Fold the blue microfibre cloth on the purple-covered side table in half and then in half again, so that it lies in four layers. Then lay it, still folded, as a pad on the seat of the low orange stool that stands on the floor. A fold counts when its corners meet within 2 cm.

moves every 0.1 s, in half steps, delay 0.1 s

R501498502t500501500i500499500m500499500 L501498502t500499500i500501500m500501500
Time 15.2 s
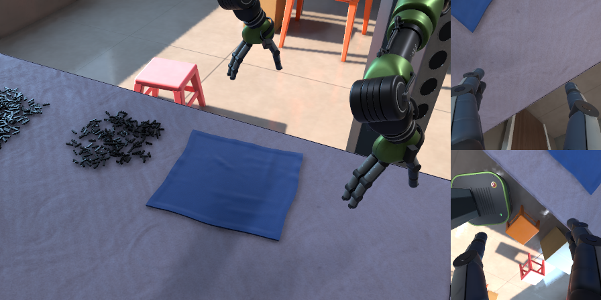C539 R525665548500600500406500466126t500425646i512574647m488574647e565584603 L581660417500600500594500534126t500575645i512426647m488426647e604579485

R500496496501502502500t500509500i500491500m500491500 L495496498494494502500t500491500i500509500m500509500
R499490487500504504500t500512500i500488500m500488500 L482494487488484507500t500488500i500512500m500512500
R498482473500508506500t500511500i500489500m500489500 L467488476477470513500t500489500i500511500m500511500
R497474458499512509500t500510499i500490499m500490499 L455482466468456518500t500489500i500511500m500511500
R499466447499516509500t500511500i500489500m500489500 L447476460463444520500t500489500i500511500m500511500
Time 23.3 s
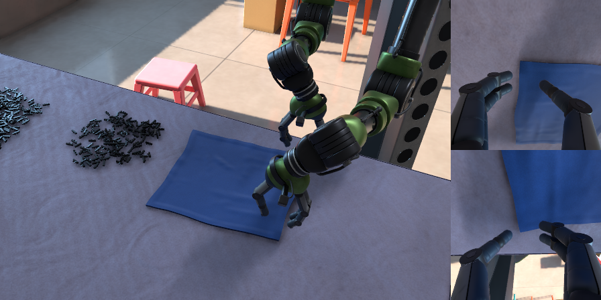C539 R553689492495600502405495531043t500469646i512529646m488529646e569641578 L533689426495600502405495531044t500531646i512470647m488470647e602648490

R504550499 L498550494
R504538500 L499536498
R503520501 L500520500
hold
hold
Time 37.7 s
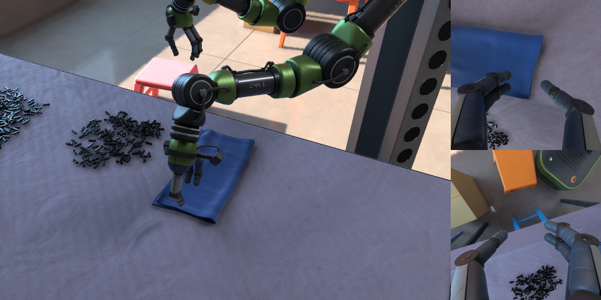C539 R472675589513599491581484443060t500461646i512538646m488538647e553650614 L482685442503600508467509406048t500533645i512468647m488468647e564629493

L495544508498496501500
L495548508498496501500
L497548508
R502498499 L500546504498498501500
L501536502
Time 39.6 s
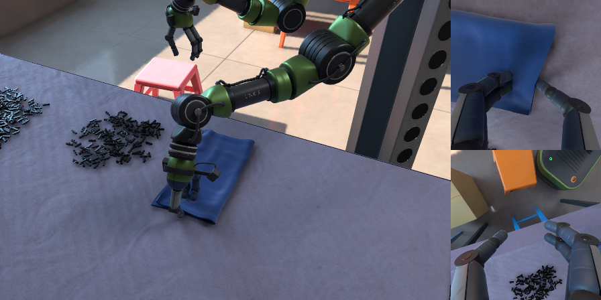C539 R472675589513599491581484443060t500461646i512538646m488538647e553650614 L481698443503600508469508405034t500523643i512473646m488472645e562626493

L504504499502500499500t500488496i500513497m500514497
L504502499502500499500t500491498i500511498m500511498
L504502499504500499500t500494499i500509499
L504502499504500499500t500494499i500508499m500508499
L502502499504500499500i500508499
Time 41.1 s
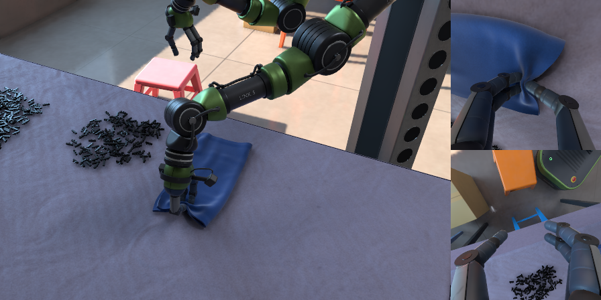C539 R472674589513599491581484443060t500461646i512538646m488538647e553650614 L480698443507598519470521407004t500508641i512486645m488487645e556617487

hold
hold
Lt500490496i500513495
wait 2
L507488508493498503500i500514495m500512495
L510470520485498506500
L516444537476498509500
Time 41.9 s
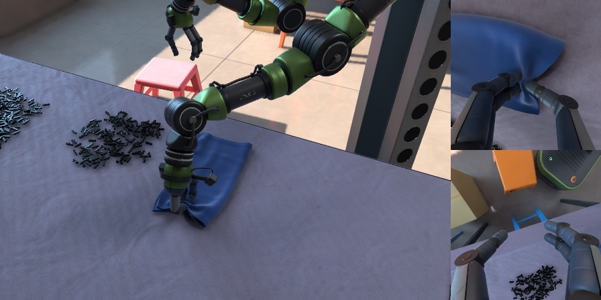C539 R472675589513599491581484443060t500461646i512538646m488538647e553650614 L481698443506598518470519407003t500508642i512487646m488488645e557618488

L522426552472500511500t500489495m500512495
L525426555474500510500
L523438549479500508500
L516462532i500513495
L508480516
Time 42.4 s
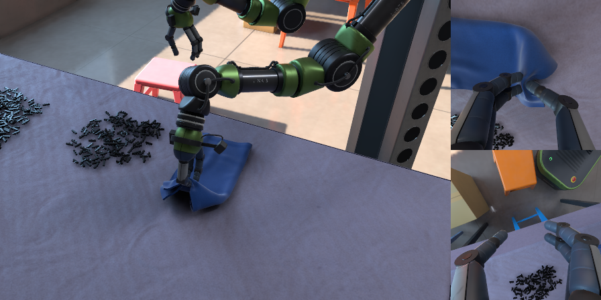C539 R472674589513599491581484443060t500461646i512538646m488538647e553650614 L484685452500600501469501405003t500508642i512487646m488489645e569635500

R500500500
hold
hold
hold
L503498501
L506492511498500501500
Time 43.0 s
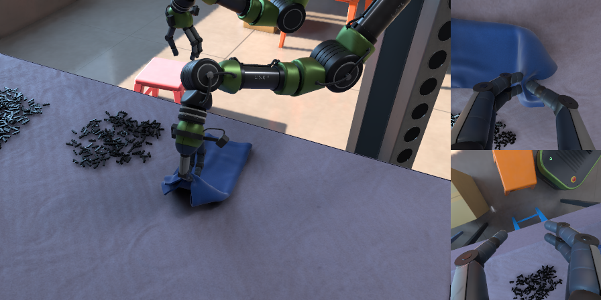C539 R472675589513599491581484443060t500461646i512538646m488538647e553650614 L484684453500600500470500405003t500508642i512488646m488489645e570637502

L509480524496500500500
L517464545492500501500
L522446564490500502500
L529442583488500502500
L534446594487500505500
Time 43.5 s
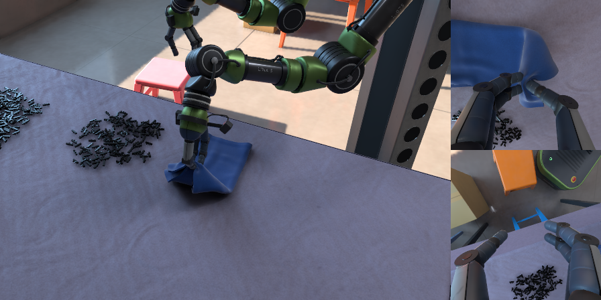C539 R472675589513599491581484443060t500461646i512538646m488538647e553650614 L486678460499600496470496405003t500509642i512488646m488489645e573639505

L536468602486500503500
L538494605484500504500t500488494
L537520604486500503500
L537542597487500505500
L532548584489500504500
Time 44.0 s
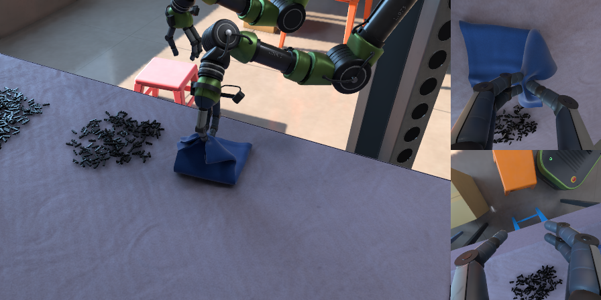C539 R472675589513599491581484443060t500461646i512538646m488538647e553650614 L493675481496599485470485406003t500509643i512488646m488489645e582646516

L527546567491500504500
L518532547
L510518526
hold
L503502503
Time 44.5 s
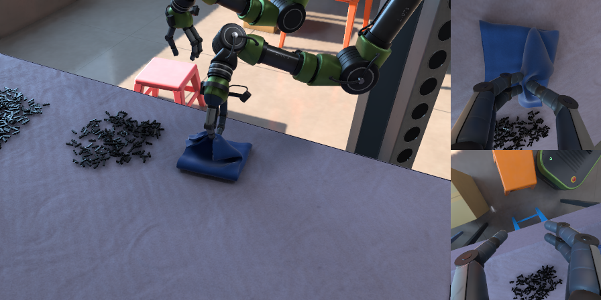C539 R472675589513599491581484443060t500461646i512538646m488538647e553650614 L496682492494598480470479407003t500509643i512488646m488489645e590650522

hold
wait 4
L501498497498500501500
hold
hold
hold
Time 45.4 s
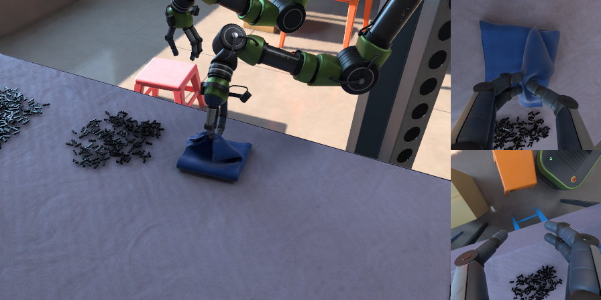C539 R472675589513599491581484443060t500461646i512538646m488538647e553650614 L496682492494598480470479407003t500509643i512488646m488489645e590650522

L508512516494500502500
L513526534487500505500
L518540549481500507500
L521544554478500508500m500511496
L519546551483500506500
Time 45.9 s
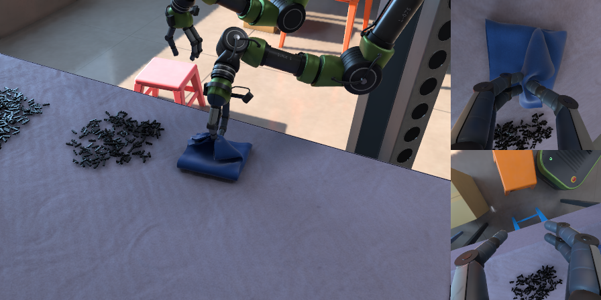C539 R472675589513599491581484443060t500461646i512538646m488538647e553650614 L498687497492596473471472409003t500509643i512488646m488489645e593651524

L516544543
L511532528
L508516514
L505500509t500493497i500507497m500506497
L505490507t500503501i500500499m500499500
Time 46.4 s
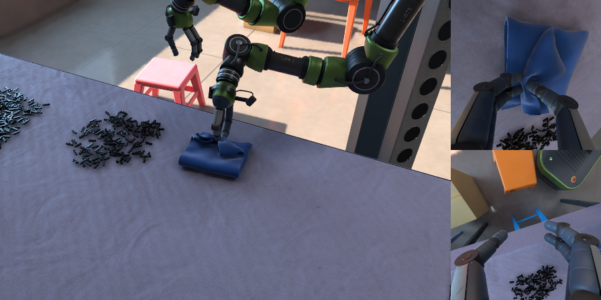C539 R472675589513599491581484443060t500461646i512538646m488538647e553650614 L500694503490594467471466411003t500509643i512488646m488490645e597653527

L505484509t500518503i500486501m500485502
L505482509t500510503i500494501m500492502
L505480509t500517502i500487501m500485501
L503478507t500512500i500489500m500489500
L502484506t500509500i500491500
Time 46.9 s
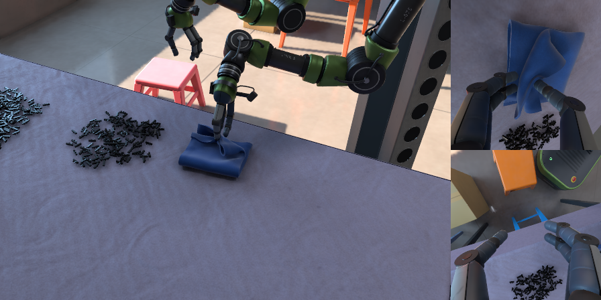C539 R472675589513599491581484443060t500461646i512538646m488538647e553650614 L501690505490594467471466411030t500525646i512477647m488477647e597653527

L501490504
hold
hold
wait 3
L497500499512500498500t500501500i500498500m500499500
L490504497523500493500t500510500i500490500m500490500
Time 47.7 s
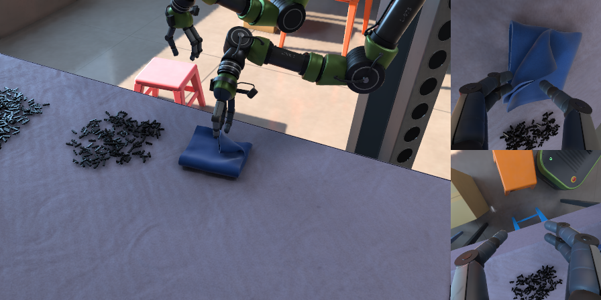C539 R472675589513599491581484443060t500461646i512538646m488538647e553650614 L501689506490594467471466411044t500531646i512470647m488470647e597653527

L487508494536500488500t500513500i500487500m500487500
L485512493542500486500
L488514492542500486500
L491514493536500488500
L496510495525500493500
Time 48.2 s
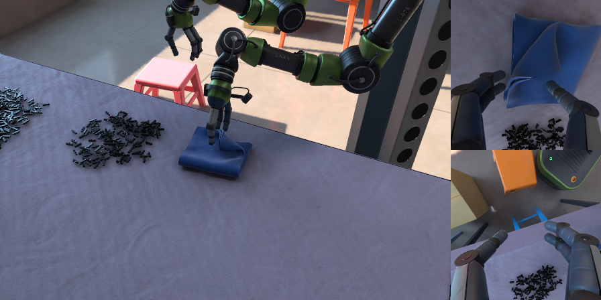C539 R472675589513599491581484443060t500461646i512538646m488538647e553650614 L498691505496599489470489405068t500543646i512458647m488458647e591651524

hold
hold
hold
hold
hold
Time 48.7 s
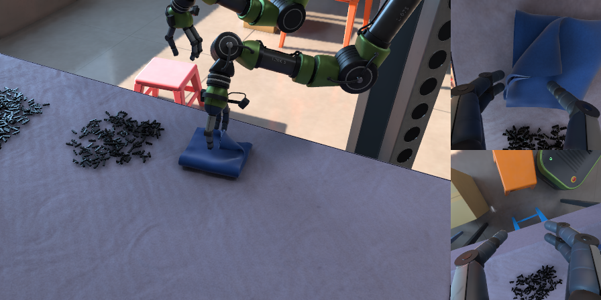C539 R472675589513599491581484443060t500461646i512538646m488538647e553650614 L498693505500600500470500405069t500544646i512458647m488457647e589650523

hold
hold
L523498510
L545496524
L567494537499500498500
L578490543
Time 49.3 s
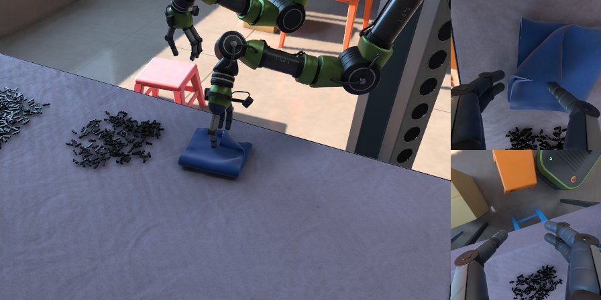C539 R472675589513599491581484443060t500461646i512538646m488538647e553650614 L502693507499600500470500405069t500544646i512458647m488457647e592651523

L582488548
L580482549
L573466547
L561448541
L544438532
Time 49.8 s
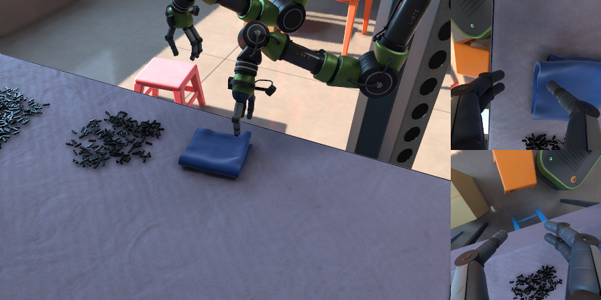C539 R472675589513599491581484443060t500461646i512538646m488538647e553650614 L517689517500600500470500405069t500544646i512458647m488457647e605655525

L529438521
L515454511
hold
L503490503
hold
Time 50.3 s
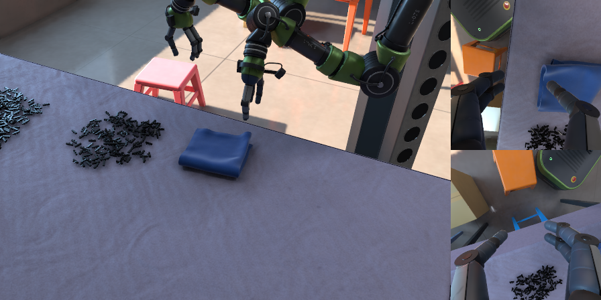C539 R472675589513599491581484443060t500461646i512538646m488538647e553650614 L521679520500600500470500405069t500544646i512458647m488457647e606655526

hold
hold
R498504473 L494492479501494502500
R493510443 L487484456502488506500
R490516401499498498500 L481474422505478509500
R492520371 L479466393506470511500
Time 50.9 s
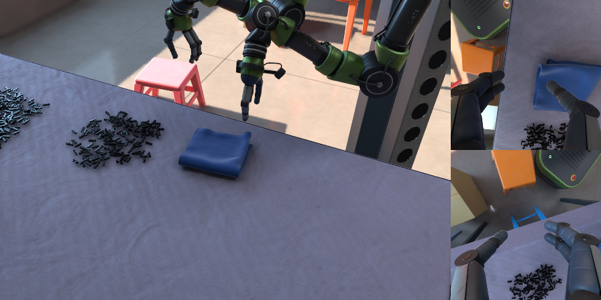C539 R471676584513599491581484443060t500461646i512538646m488538647e552649612 L520678517499600501473500404069t500544646i512458647m488457647e605655525

R498522349497496499500 L480460373505466513500
R507522337 L484454363505464513500
R518522333498496501500 L494454359503462514500
R529520335 L501452356503462514500
R538518336500496500500 L510454357501464513500
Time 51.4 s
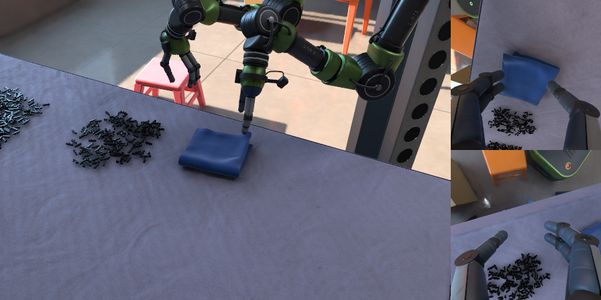C539 R472681553514599491582483445060t500461646i512538646m488538647e547644599 L517670491490599504497503400069t500544646i512458647m488457647e599653520

R548516339 L516452357501464513500
R557516346501496502500 L526452360499464513500
R563514356 L533452361499466513500
R560510381499496503500 L540454369499468513500
R551506410 L544456379498470511500
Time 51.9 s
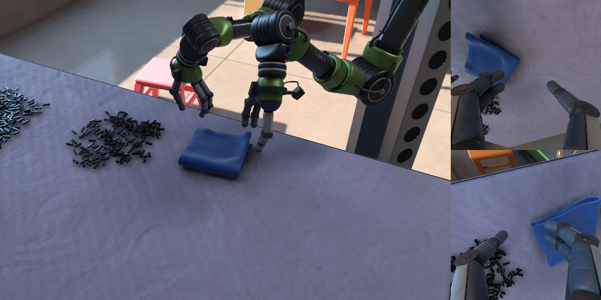C539 R483684521514599492583484447060t500461646i512538646m488538647e546636583 L521660462480598501522505403069t500544646i512458647m488457647e595651510

R533502447499498503500 L542464401497474510500
L534472425497480508500
L520482456
hold
hold
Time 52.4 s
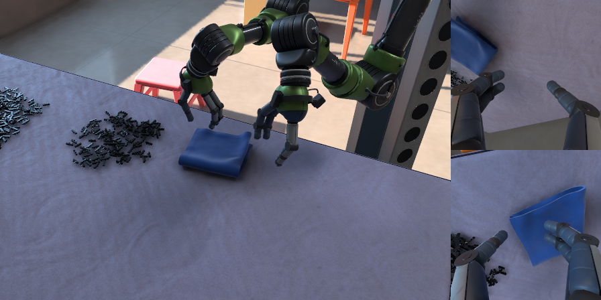C539 R488685512513599492584485448060t500461646i512538646m488538647e548632576 L528655444474597496535506407069t500544646i512458647m488457647e594650503

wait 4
L501498504
R500498504 L502498506
hold
hold
hold
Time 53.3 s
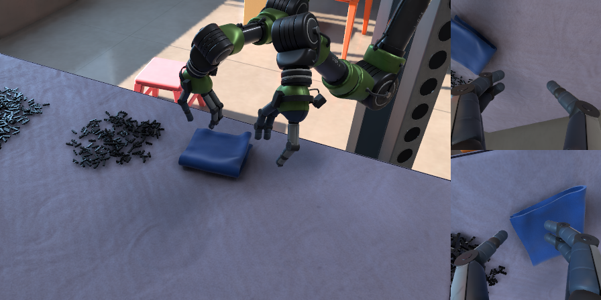C539 R488685512513599492584485448060t500461646i512538646m488538647e548632576 L528654444474597496536506407069t500544646i512458647m488457647e594649503

R498514501
R495530498501500502500
R492542497
R492546495
R494546496501500502500
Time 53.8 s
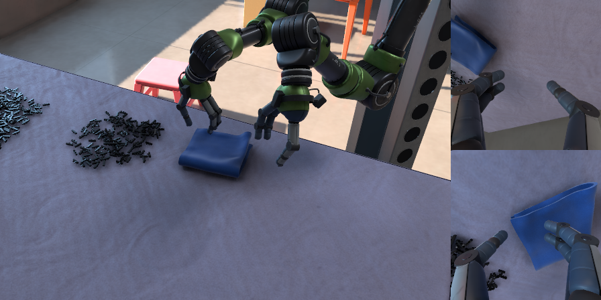C539 R487690511513599493584485448060t500461646i512538646m488538647e547632576 L528654444474597496536506407069t500544646i512458647m488457647e594650503

R497544499
R501536502
R501524502
hold
hold
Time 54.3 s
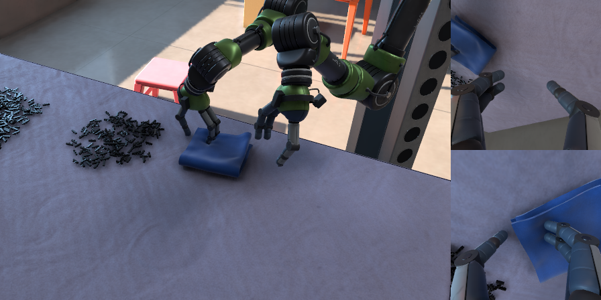C539 R486697511512599493584486448060t500461646i512538646m488538646e546630574 L528654444474597496536506407069t500544646i512458647m488457647e594649503

L499498503
hold
hold
Rt500499500
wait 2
R503508501499500498500t500502500i500499500m500499500
R501508502499500496500t500507499i500494500m500494500
R501508502495500493500t500512498i500491499m500491499
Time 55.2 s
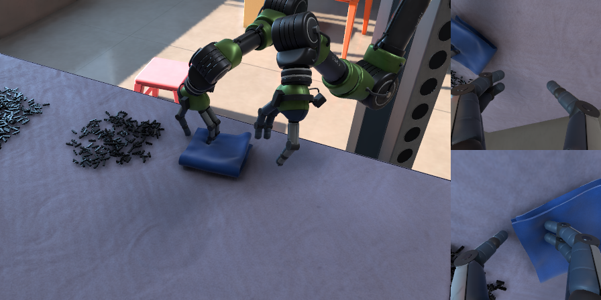C539 R486697511512599493584486448060t500461645i512538646m488538646e546630574 L528654444474597496536506407069t500544646i512458647m488457647e594649503

R501508504495500491500t500518496i500486498m500486498
R501506504494500489500t500513498
R502504506493500488500t500513497i500486498m500486498 L501498502
R500504506491500488500t500510498i500486498m500486498
R498504507491500486500t500509498i500487498m500487498
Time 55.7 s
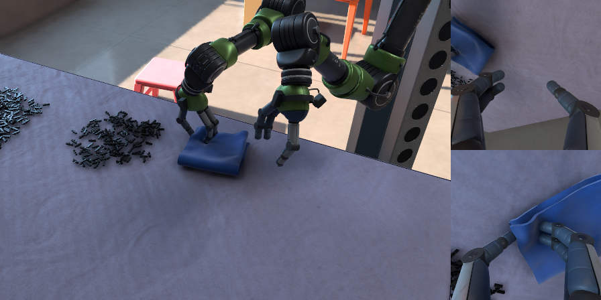C539 R486698510518598490583479449031t500479642i512528645m488528645e545629574 L528654444474597496536506407069t500544646i512458647m488457647e594649503

R498504507490500485500t500508498i500489498m500488498
R500504506488500481500t500507499i500490498m500490498
R500506506488500479500t500506499i500491498m500491498
R498504507486500480500i500491499m500492499
R498504505486500480500t500505499i500491499m500491499
